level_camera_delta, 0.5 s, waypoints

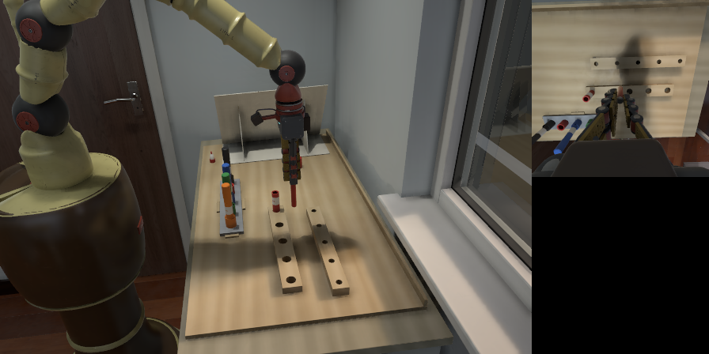R 34 519 909, 1 100 0, 11 0 -99, 12. Base. Camera 732, -3 49 87, 100 7 0

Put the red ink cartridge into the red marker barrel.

R450510611501500500496 B500500500
